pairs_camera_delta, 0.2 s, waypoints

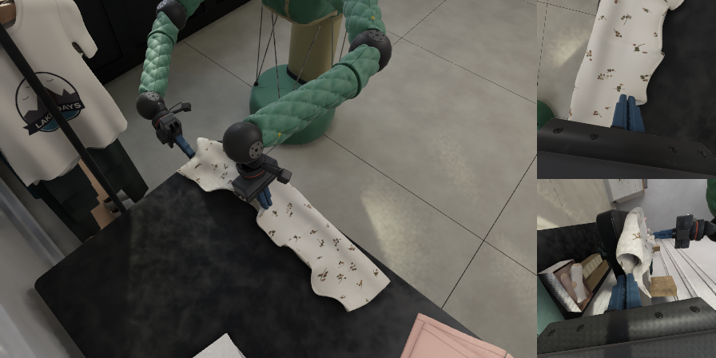R -235 -77 1063, 65 73 -21, 16 -40 -90, 3. L -6 60 890, 22 65 72, -67 64 -37, 2. Camera 1680, 2 -55 -84

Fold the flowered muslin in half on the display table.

R: position x=+0 y=+1 z=+1 rotation rx=+0.2 ry=-0.1 rz=+0.1 grip=-3 | L: position x=+2 y=+2 z=-2 rotation rx=-0.1 ry=+0.0 rz=+0.0 grip=+1
